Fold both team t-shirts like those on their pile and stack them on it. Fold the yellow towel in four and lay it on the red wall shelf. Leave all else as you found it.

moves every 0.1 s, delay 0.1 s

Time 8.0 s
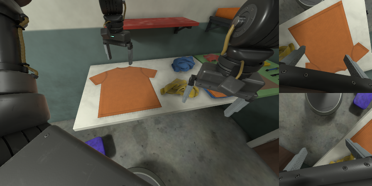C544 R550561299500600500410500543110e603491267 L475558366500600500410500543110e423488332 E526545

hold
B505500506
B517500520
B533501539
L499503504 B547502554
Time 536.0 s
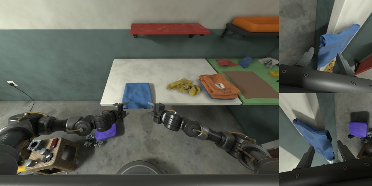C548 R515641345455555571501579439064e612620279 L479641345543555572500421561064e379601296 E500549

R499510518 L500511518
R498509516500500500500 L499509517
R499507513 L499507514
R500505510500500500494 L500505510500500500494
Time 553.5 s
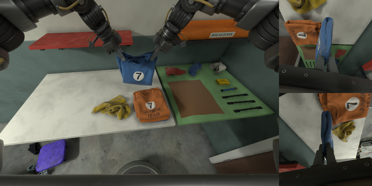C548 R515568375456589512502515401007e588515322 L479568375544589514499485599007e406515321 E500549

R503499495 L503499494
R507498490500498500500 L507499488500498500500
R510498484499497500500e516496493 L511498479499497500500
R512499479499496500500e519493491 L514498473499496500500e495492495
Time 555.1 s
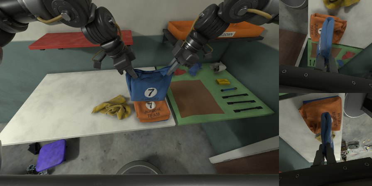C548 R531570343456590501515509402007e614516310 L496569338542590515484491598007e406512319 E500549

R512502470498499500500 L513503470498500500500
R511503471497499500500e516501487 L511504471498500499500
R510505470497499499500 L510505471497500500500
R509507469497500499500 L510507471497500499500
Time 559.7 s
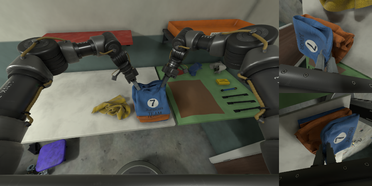C548 R533611365461585465515468406007e580534329 L498611359547585478486532594007e420542331 E500549

R498522506496500499500 L499522506495499499500
R499518505496500499500 L500519504496499499500
R500513503 L500515502
R500507501 L499507502499500500500
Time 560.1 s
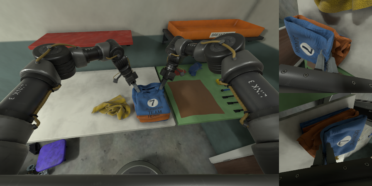C548 R533619367462583460515462409007e569540331 L498619362548583473486538591007e425547331 E500549

hold
hold
hold
hold
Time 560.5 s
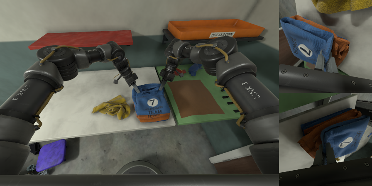C548 R533621368462583459514462409007e567542332 L498621362548583472486539591007e427548332 E500549

hold
R500500500499500500500
hold
hold
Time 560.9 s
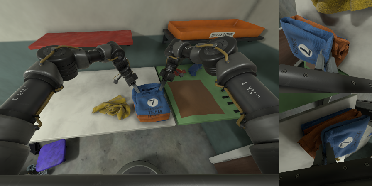C548 R533621368462583459514462409007e567542332 L498621362548583472486539591007e427548332 E500549

hold
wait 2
R500501501501500500505 L500501500500500500514
R500502503502500500514 L500502502501500500500
R499502505502500500500 L499503505502500501500
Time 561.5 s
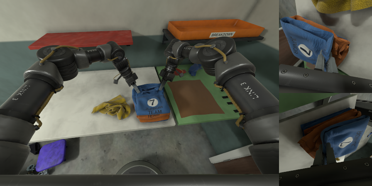C548 R533621368462583459514461409007e567542332 L498621362548583472486538591007e427548332 E500549

R499501508503500500515 L499502508503500501519
R498500511505500501500 L498501512505500501500
R499500515507500501508 L496499515507500501508
R498499518508500501500 L496498518508500501500
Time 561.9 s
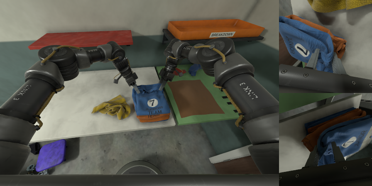C548 R533622371462585463515465407034e566543332 L498622365548585476486535593034e428548332 E500549

R497498520508500501500 L497497521509500501500
R496497522509500502500 L497496524509500501500
R496495523510500502500 L497493524510500502500
R497487518512500502500 L497485519512500502500e493483499
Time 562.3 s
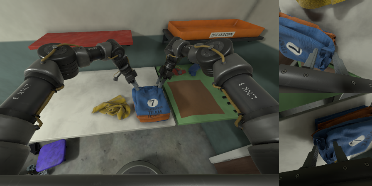C548 R532621378460587472515476404042e565543332 L496621373546587485485524596043e429546332 E500549

R498476512514501502506 L498475511514500502505
R498466506513501502500 L498466504513500502500
R498462502511500502500 L499464499510500502500
R499469500507499501496 L499470499507500501500
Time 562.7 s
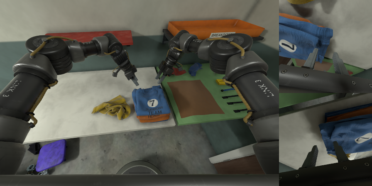C548 R531616383458590485515490402045e575538330 L495615378544590498485509598043e425539330 E500549

R500479499504500501500 L499480500504500500500
R499490500 L499490501502500500500
L500496500
R500499500 L500499499500500500503
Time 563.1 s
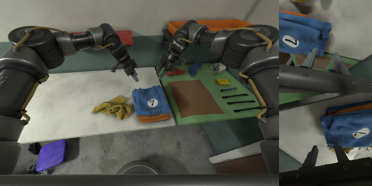C548 R530605384457590493515500401045e582533329 L495605378543590506485500599048e421533330 E500549

hold
L500500500500500500494
hold
hold
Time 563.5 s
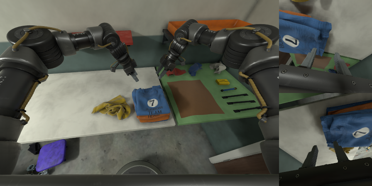C548 R530604384457590493515500401045e582533329 L495604378543590507485500599051e421533330 E500549

B500500502
B499500506
B498500512
B497500519
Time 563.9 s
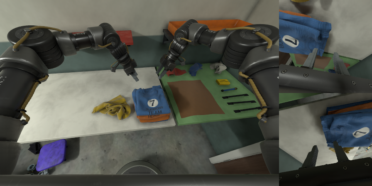C548 R530605384457590493515500401045e582533329 L495604378543590507485500599045e421533330 E500549

B496500526
R498500500 L498500499 B494500532
B493500538
B492500545
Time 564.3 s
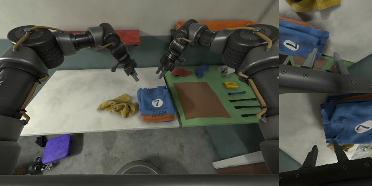C548 R530605384457590493515500401045e582533329 L495604378543590507485500599045e421533329 E500549

R499499499 L499499500 B492500551
B491500556
B490499560
B488499566
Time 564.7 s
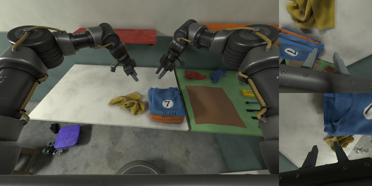C548 R530605384457590493515500401045e579533330 L495604378543590507485500599045e419533327 E500549

R499499499501499500500 L499499499500499500500 B488499570
B487499574
B487499577
B486499581
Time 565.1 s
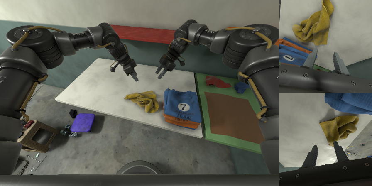C548 R530605384457590493516500401045e582533329 L494604378543590507484500599045e421533330 E500549

B486499584
R499499500 B485499586
B485499588
L500500499 B484499591
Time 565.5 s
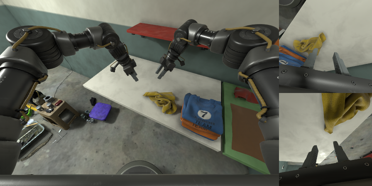C548 R530605384457590493516500401045e582533329 L494604378543590507484500599045e421533329 E500549

B485499591
B485499591
R500500499 B485499591
B484499590
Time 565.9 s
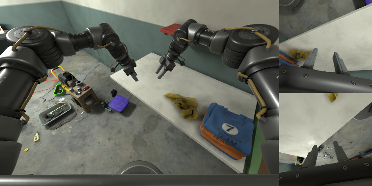C548 R529604384457590493516500401045e581533329 L494604378543590507484500599045e421533329 E500549

L500499499 B485499589
B485499589
B485499586
B485499584
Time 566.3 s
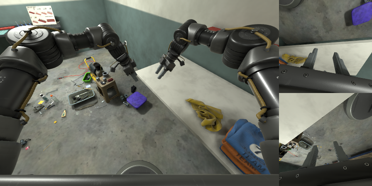C548 R529605384457590493516500401045e582533329 L494604378543590507484500599045e421533330 E500549

B486499581
R501499499 L501499499 B487499577
B488499573
B489499568
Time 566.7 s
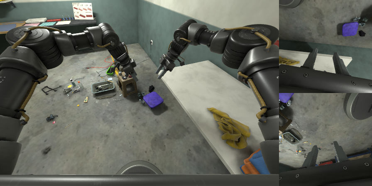C548 R529605384457590493516500401045e582533329 L494604378543590507484500599045e421533330 E500549

B489499564
R501500500 B490499558
L501500499 B491499552
B492499547
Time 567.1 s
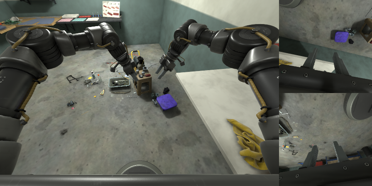C548 R529605384457590493516500401045e580533330 L494604378543590507484500599045e419533327 E500549

R501500500 B492499541
B494499536
R501499499500501500500 L501499500 B495499529
B496499522
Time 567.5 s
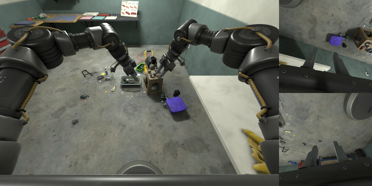C548 R530605384457590493516500401045e582533329 L495604378543590507484500599045e421533330 E500549

R502500500 L502500501 B497500515
L502500500500501500500 B499500509
B501500503
R501501501 B507500501
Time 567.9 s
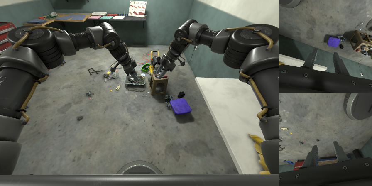C548 R530604384457590494515500401045e583533329 L495604378543590507485500599045e421533330 E500549

B517500500
B529500500
B539500501
B548500501
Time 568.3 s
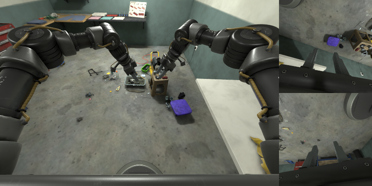C547 R530604384457590494515501401045e582533330 L495604379543590507485500599045e421534331 E500549

B555500501
R500500500 B561500500
B564500500
B568500500
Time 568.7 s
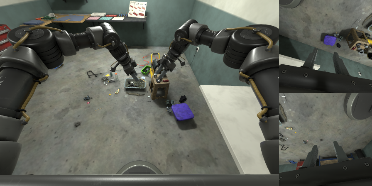C548 R530605384457590494515500401045e582533332 L495604378543590507485500599045e421533333 E500549

B568500500
B567500499
B564500499
B559500499
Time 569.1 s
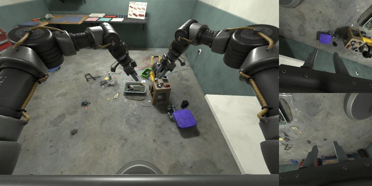C548 R530605384457590493515500401045e583533328 L495604378543590506485500599045e421533329 E500549

B552500500
B544500500
B535500500
B524500499
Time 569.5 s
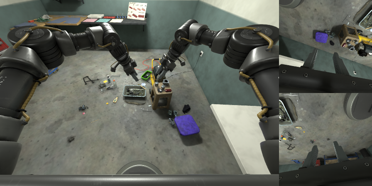C548 R530605384457590493515500401045e582533328 L495604378543590506485500599045e421533329 E500549

B513500500
B505500498
B501500493
B501500486
